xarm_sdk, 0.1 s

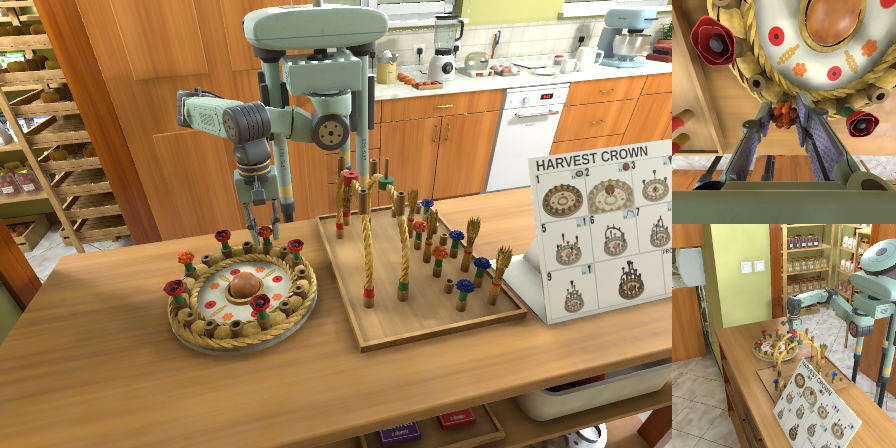R 560 -221 79, 0 0 -100, 0 -100 0, 30. Base. Camera 1245 -202 522, -82 17 -54, 23 97 -4
arm.set_servo_cartesian([560.1, -220.5, 79.5, 179.9, 0.0, 0.0])
arm.set_gripper_position(216)
base.move(0.0, 0.0, 0.0)

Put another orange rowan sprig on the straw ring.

arm.set_servo_cartesian([561.5, -220.4, 77.5, 179.9, 0.0, 0.0])
arm.set_gripper_position(359)
base.move(0.0, -0.1, 0.0)
